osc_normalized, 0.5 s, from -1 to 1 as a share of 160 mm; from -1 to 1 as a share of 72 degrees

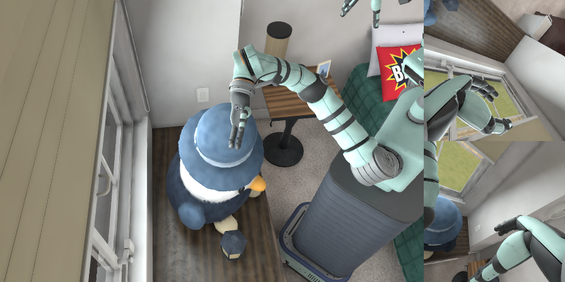R 281 20 1633, 0 0 -100, 100 0 0, 81, tips 13 -10 103, 18 89 104, 3 89 105. L 326 555 1582, -49 85 21, -2 -25 97, 43, tips 13 -12 104, 18 -68 105, 3 -68 105. Camera 86 952 2185, 37 -46 -80, -78 -62 0

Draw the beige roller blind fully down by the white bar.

[0.001, 0.004, 0.000, 0.000, 0.000, 0.000, -1.00, 0.000, 0.000, 0.000, 0.000, 0.000, 0.000, 0.000, 0.000, 0.000, 0.253, 0.500, -0.019, 0.137, 0.684, -0.057, -0.09, 0.000, 0.000, 0.000, 0.000, 0.000, 0.000, 0.000, 0.000, 0.000]
